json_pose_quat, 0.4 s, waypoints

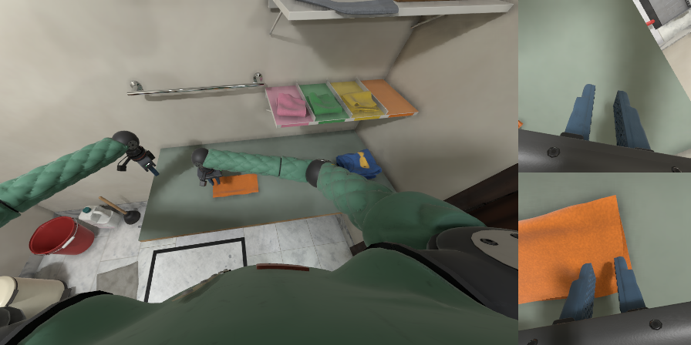R 651 148 818, 1 -9 -100, 0 100 -9, 22. L 705 431 900, 0 -6 -100, 77 64 -4, 22. Base. Head -9 54. Camera 136 -4 1603, 57 -9 -82, -15 -99 1
{"right": {"position": [0.651, 0.148, 0.818], "rotation": [0.003, -0.002, 0.999, -0.043], "gripper": 0.022}, "left": {"position": [0.705, 0.431, 0.900], "rotation": [0.011, 0.424, 0.905, -0.027], "gripper": 0.022}, "base": [0.000, 0.000, 0.000], "head": [-0.151, 0.949]}

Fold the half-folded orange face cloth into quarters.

{"right": {"position": [0.652, 0.155, 0.780], "rotation": [0.001, -0.002, 0.999, -0.048], "gripper": 0.044}, "head": [-0.152, 0.947]}
